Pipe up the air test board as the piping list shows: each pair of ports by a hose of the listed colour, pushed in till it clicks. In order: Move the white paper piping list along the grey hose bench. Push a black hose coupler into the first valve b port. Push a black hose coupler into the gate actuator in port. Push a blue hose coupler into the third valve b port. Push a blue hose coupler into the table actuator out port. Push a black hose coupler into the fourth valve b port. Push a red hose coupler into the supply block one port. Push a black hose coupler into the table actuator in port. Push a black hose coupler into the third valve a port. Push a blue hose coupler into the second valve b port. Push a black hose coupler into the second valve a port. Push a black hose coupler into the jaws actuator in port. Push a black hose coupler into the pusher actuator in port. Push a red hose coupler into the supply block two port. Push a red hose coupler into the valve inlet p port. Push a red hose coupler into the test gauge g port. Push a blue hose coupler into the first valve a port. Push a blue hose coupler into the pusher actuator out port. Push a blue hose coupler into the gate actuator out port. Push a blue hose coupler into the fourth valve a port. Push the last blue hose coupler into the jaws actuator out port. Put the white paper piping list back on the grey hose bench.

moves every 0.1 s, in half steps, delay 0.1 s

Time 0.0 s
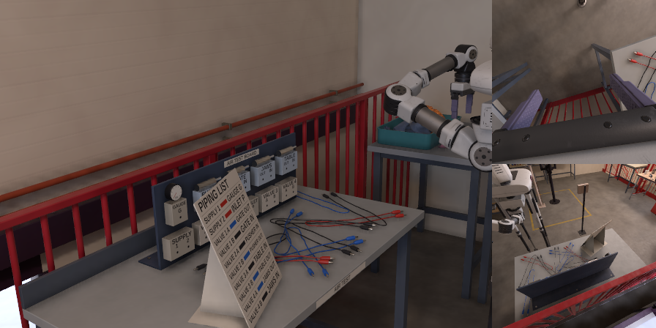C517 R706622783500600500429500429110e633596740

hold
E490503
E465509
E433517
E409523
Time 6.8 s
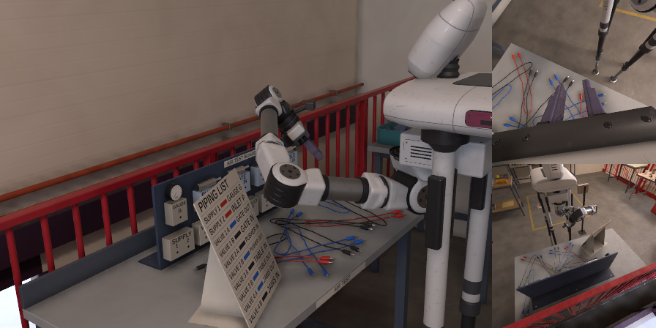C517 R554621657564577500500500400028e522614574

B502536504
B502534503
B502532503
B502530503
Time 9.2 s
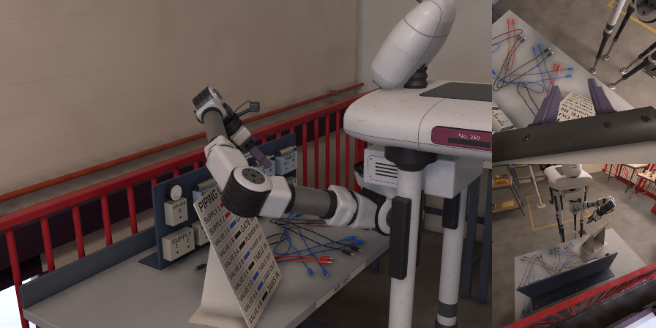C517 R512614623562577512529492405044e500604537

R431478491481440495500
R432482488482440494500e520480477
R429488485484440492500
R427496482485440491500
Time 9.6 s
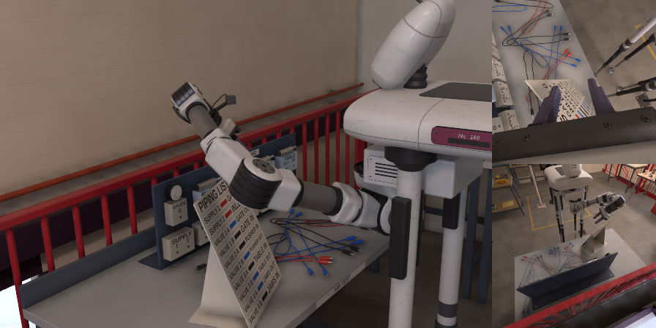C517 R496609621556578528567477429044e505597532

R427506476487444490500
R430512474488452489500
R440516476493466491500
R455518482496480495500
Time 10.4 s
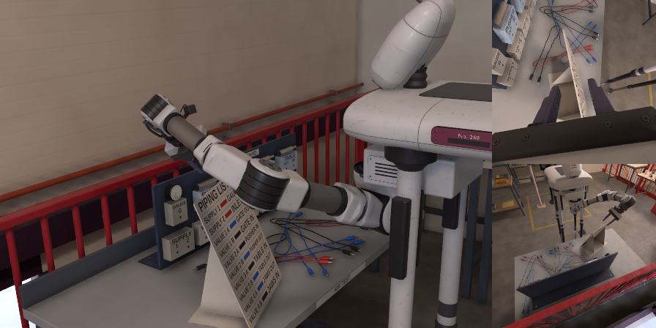C517 R476613613548576544588464468044e509596526

hold
hold
R509522498500498500500
R516544495500496500500
R518554491500496500500
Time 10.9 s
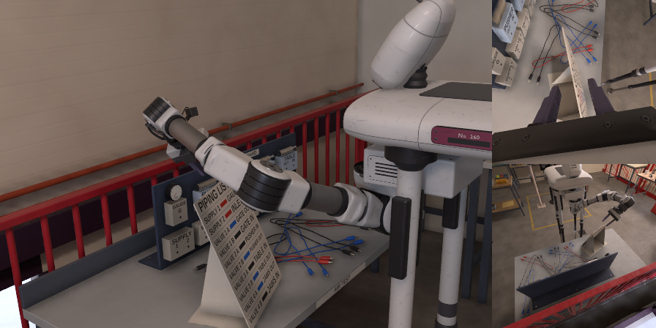C517 R478616613547576544588464469044e509596525

R518554491
R515544493
R510530497500500500460
R506514498500500500460
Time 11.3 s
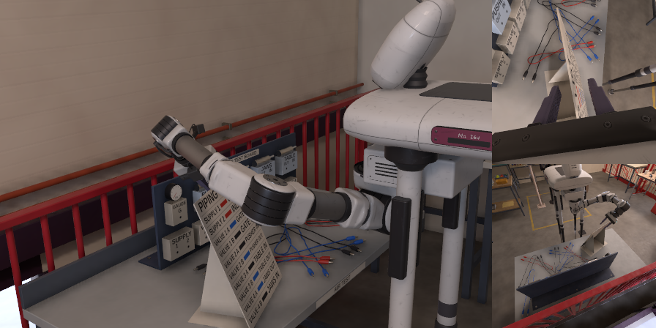C517 R481626612546576545588464470044e511602519

R502504499500500500460
R500500500
R500500500500500500467
hold
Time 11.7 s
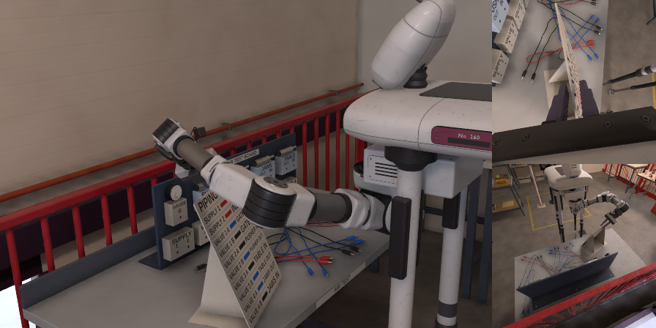C517 R482627612546576545588464470011e511603518

hold
hold
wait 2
R495484497
R487468490e505482503
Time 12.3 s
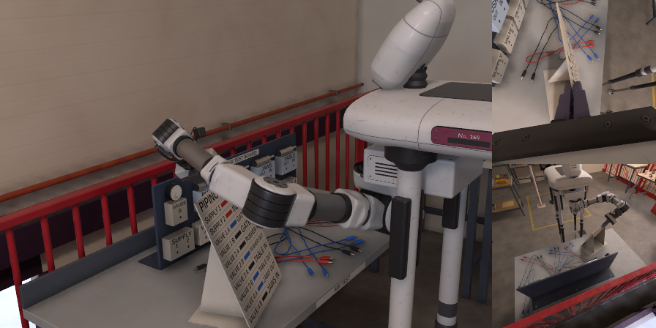C517 R482627612547576545588464470002e511603518

R476458483500492500500
R461454477499480498500
R445454470500472500500
R430460464500466500500
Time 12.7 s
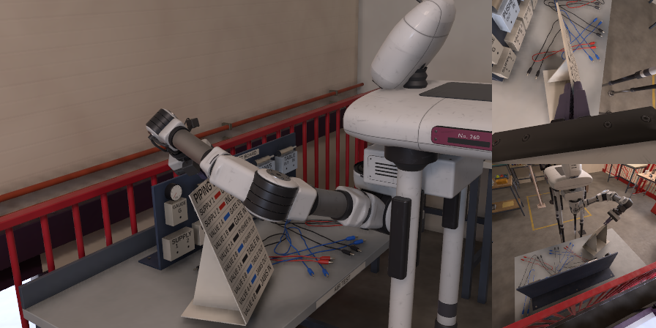C517 R476619608543577548590464477002e513598518

R421472458502460499500
R417484456502456499500e514486492
R414490456500454500500e507498492
R414492456498454501500e498512494
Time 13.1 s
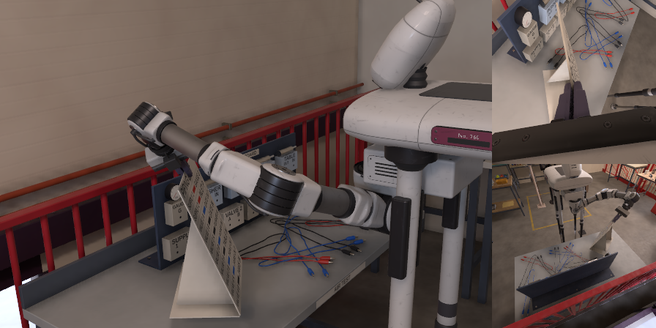C517 R460613599528576559593464503002e515595517

R414498456500454500500e499510496
R415500455502454499500e506496498
R419502452502454499500e506494498
R420504451500454500500
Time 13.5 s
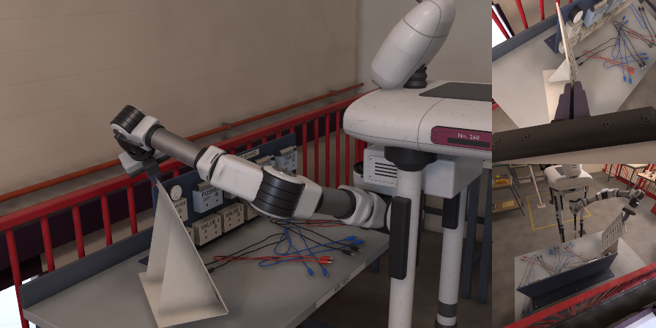C517 R441612590506576565586464535002e516596516

R420514451500454500500
R420524451499458498500
R428532455499464498500
R439538462500470500500
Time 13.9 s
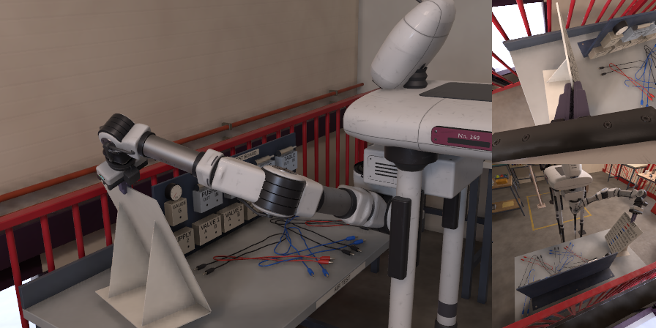C517 R424615579484576563570463562002e515596516

R456542471500478500500
R469540481500488500500
R484532490
R495520497
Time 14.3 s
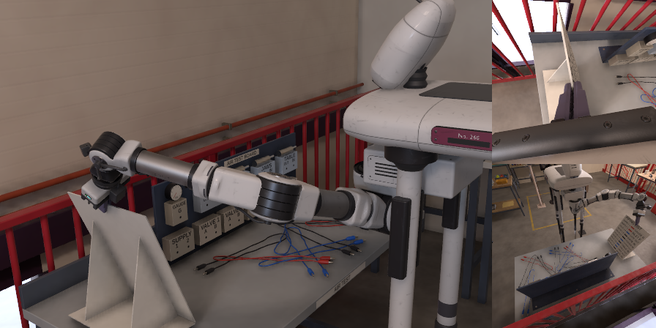C517 R413624572473576559558464573002e514600516

R500510500
R501504502502498499540
R501502502500498500540
R500502500500500500540
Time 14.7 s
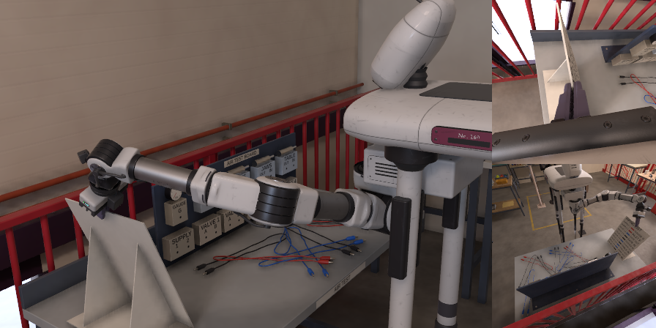C517 R412627572473576559558464573002e514601516

R500500500500502500540
R500500500500500500527
hold
R500500500
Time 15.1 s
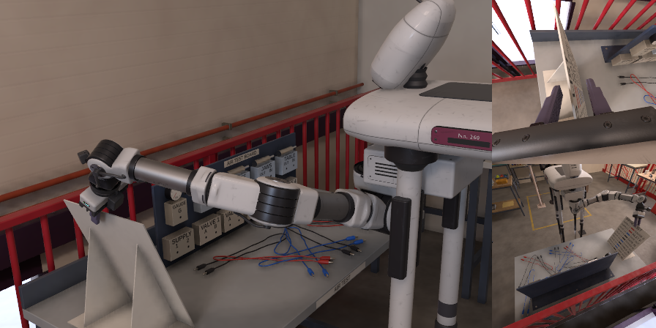C517 R412627572473576559558464573043e514601516

hold
hold
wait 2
R495474491500500500483
R490446485
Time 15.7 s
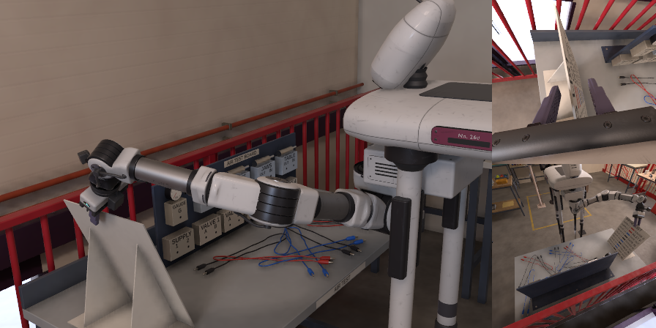C517 R412627572473576559558464573045e514601516

R496416488497496500500
R508404497494492499500
R537420524493492501500e521458501
R564452551494492499500e532484469
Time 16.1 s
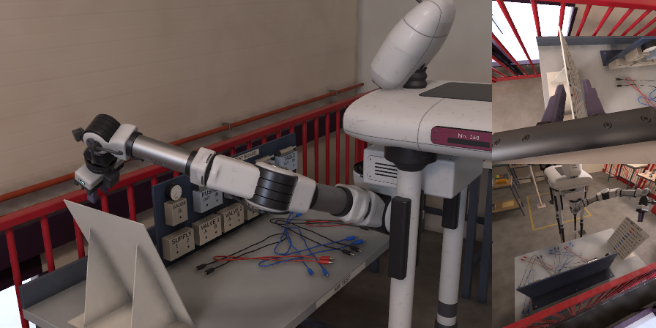C517 R412611570472577557555465575028e513594521

R578488569494492499500e529514454
R581514576493490501500e524526456
R581530576493490501500e523518464
R581536576494490499500e517512476
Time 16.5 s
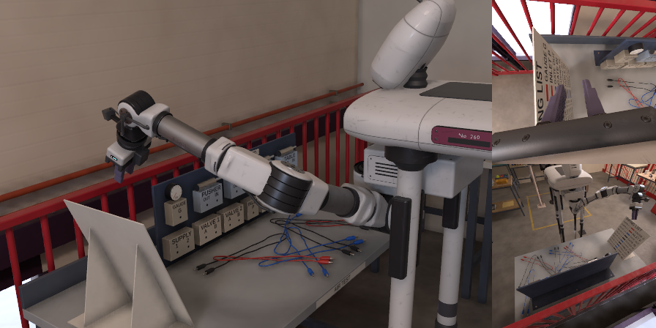C517 R427607583468580550550469581028e519594513

R580542575494490499500e514500486
R577548574493490498500e502508493
R574550577493488498500e492504503
R572552581493488498500e478512515
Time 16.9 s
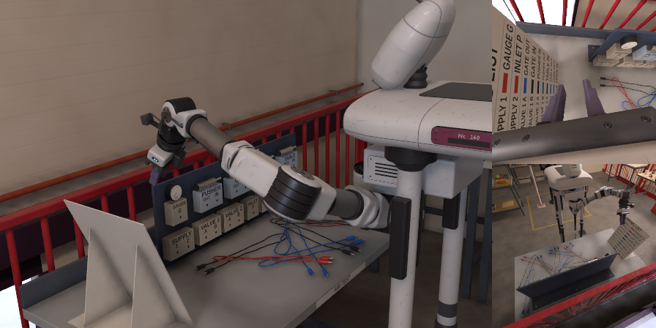C517 R445615599464583543543474586028e522596509

R572554578493488498500e476504524
R572554578493488498500e465510533
R573552575493488498500e462502543
R574550577492488496500e454506555
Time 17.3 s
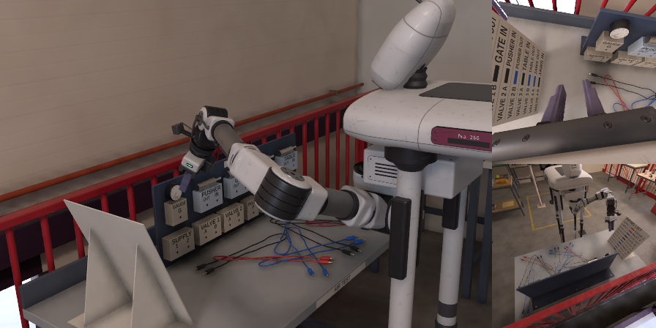C517 R460627617461585535535478591028e517597514

R572548578492488496500e451504567
R570550582493488498500e444514580
R569554580493488498500e447510591
R569554580493488495500
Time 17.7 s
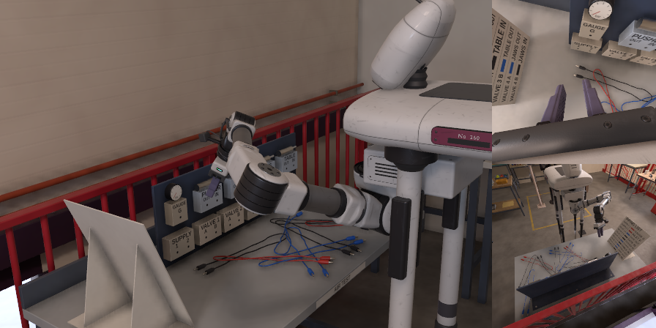C517 R476638634460587527526483595028e506599529

R569552578493486495500e458508608
R571550579493486498500e459520619
R569552580492488496500
R569550580493488495500
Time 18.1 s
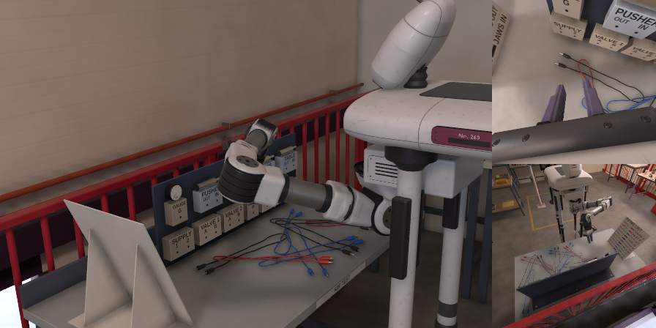C517 R491650651460590518516487598028e496600552

R571548579495488497500
R571548579495490497500
R568546579495490497500
R566546580495490497500
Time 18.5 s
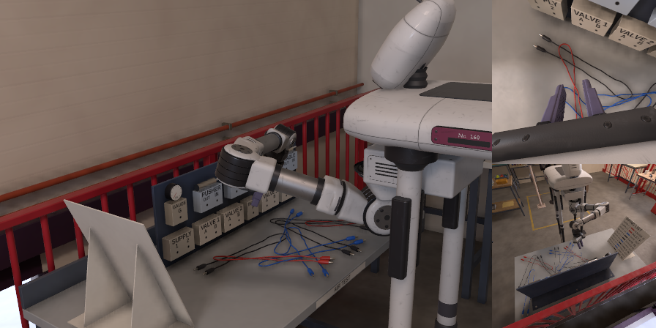C517 R506660669461592510507492599028e495601580

R569546580495490497500
R572546581495490497500
R574548579496492495500e544524610
R574546579496492495500e550524601
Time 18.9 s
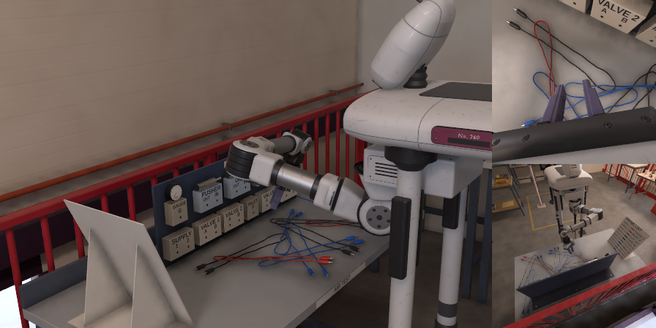C517 R521671687463593503498497600028e501606606

R571544576498494497500
R568542569498496497500
R554534554
R538524539
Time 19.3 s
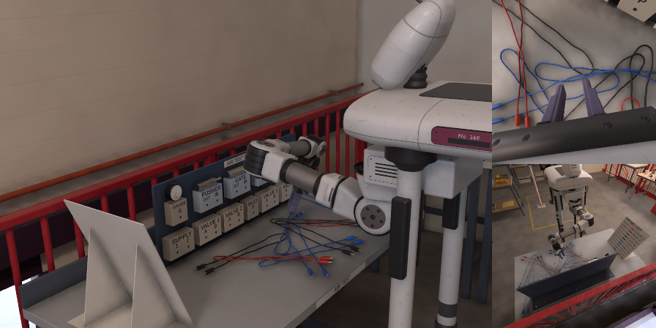C517 R537681703466594498493500600028e512612627

R521514519
hold
hold
hold
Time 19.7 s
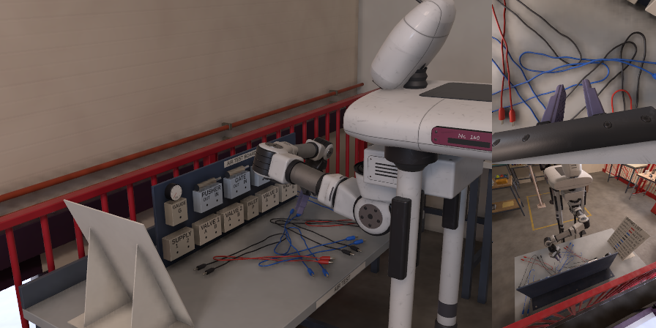C517 R542684708466594498493500600028e517615633

R492476496500500500506
R478456489500500503500
R452452469499498506500
R430462451499496508500
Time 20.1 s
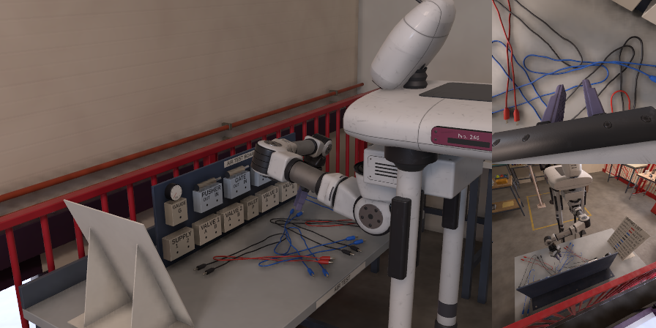C517 R540679707465594498493500600028e516612631

R416480439499494511500
R411498436497492512500
R411516436497492512500
R412528437497490512500
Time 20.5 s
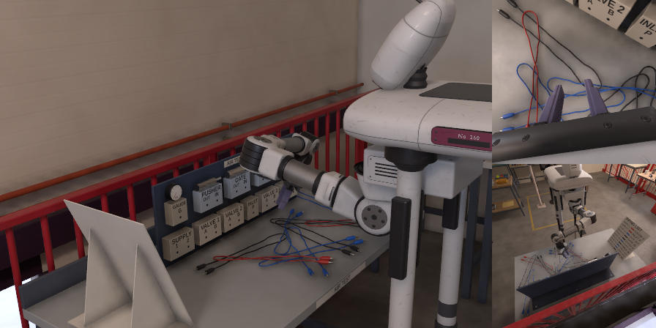C517 R523675695458591496489500599034e507606618

R413534439498490514500
R415534438497490515500
R416532436497490515500
R415532435497490512500
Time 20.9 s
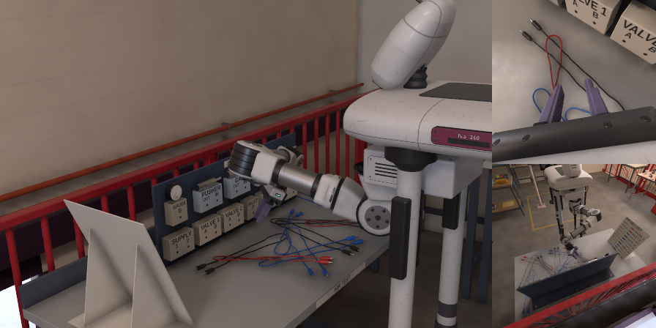C517 R504681681449586491482500598034e501606606

R413530436497490512500
R412528437497490512500
R413526442496490511500
R418528445497492510500
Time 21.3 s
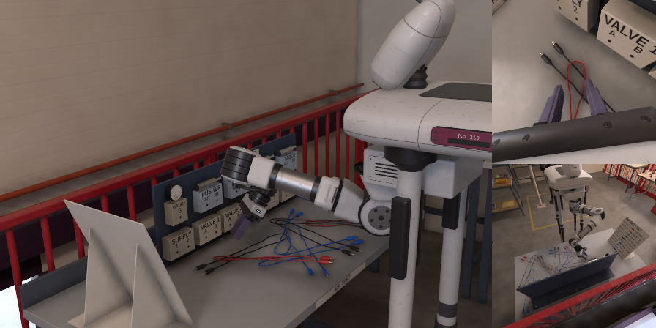C517 R485688667442580485474500597034e496607595

R433524454498496507500
R451520467498498504500
R473510483
hold
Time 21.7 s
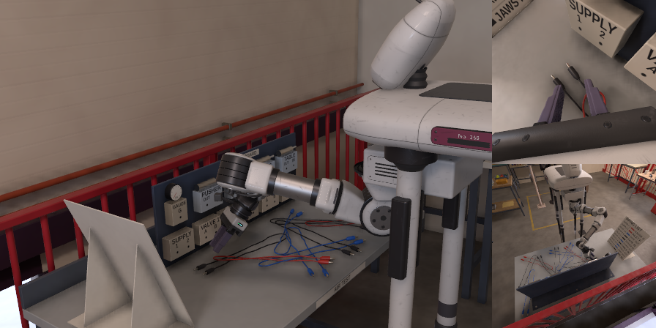C517 R470693657439577481471500596034e494609588

hold
hold
hold
R482522497
R464544493
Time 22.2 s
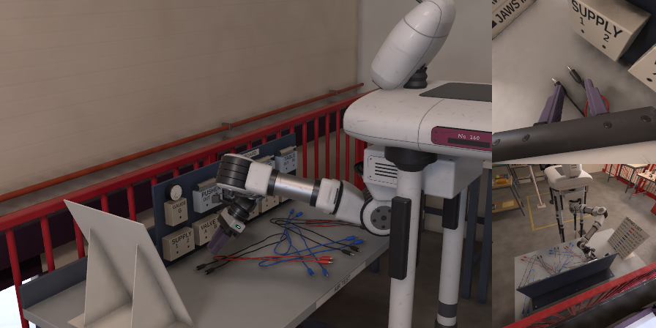C517 R469694656439577481470500596034e494609587

R461552493
R471548495
R481536495
R486526496500502500466
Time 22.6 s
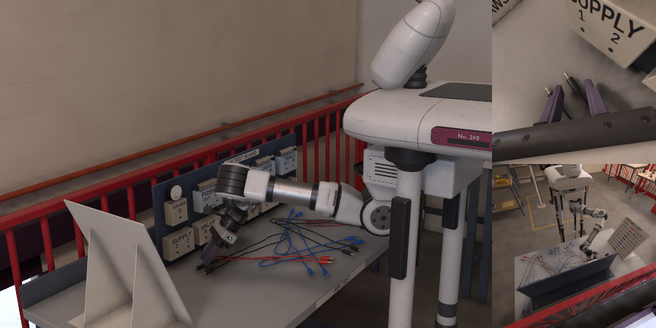C517 R462704655439577481470500595034e493616587

hold
R499504498
hold
hold
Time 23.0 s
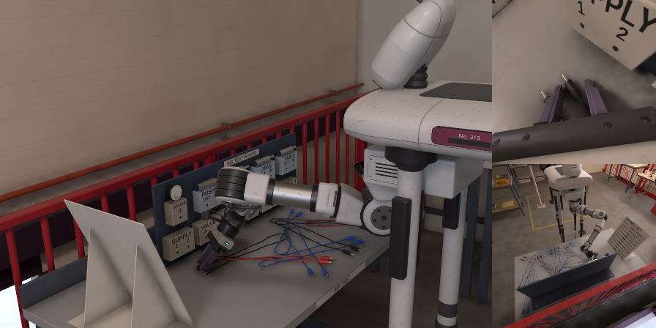C517 R460706655438577481471500596033e492617587

hold
hold
hold
hold
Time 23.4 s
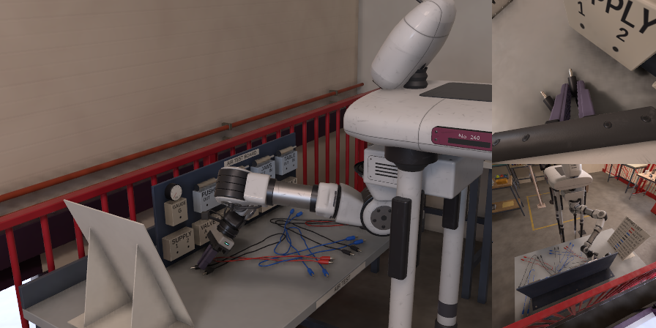C517 R460706655438577481471500596012e492617587

hold
hold
hold
hold
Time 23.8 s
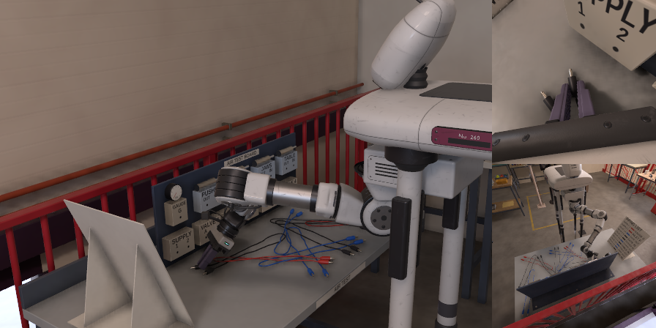C517 R460706655438576481471500596012e492617587

hold
hold
R506484501500502500500
R512460503500508500500
R529442510500524500500
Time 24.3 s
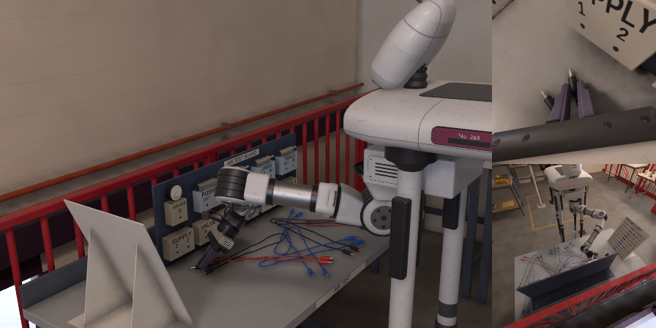C517 R461705655438577482472500596012e492616587

R548438518502540499500
R557446524500550500500
R559456529500556500500e503470459
R559470542500558500500e497496464
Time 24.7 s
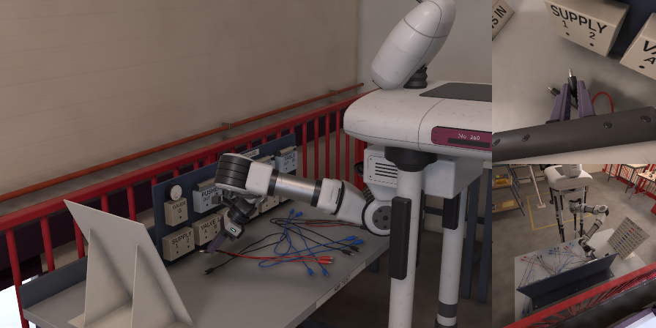C517 R470693658436577499498500600012e494606580

R559480555500558500500
R555494569500556500500
R545508579502554499500
R520524576502544499500
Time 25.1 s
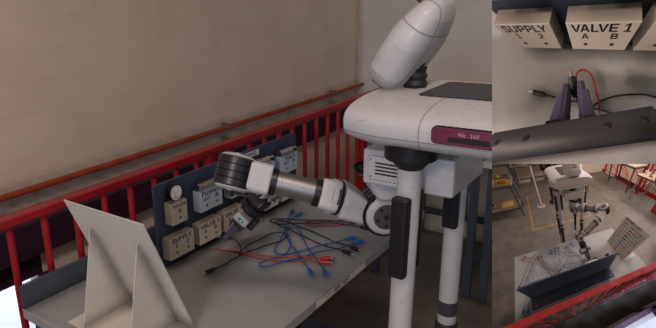C517 R482688670441576526540501591012e493605576

R497530567500532500500
R483524549500518500500
R478514530
R484506512
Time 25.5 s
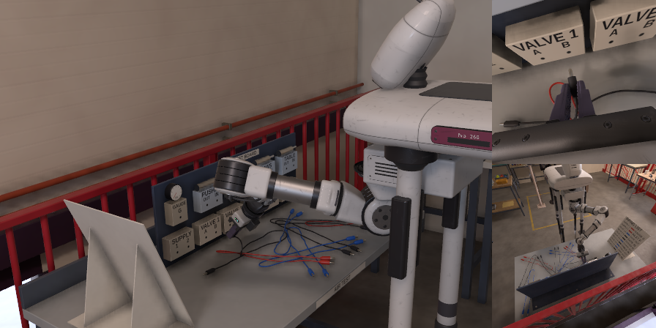C517 R483693684449577539562501579012e493610582

hold
R497500500
hold
hold
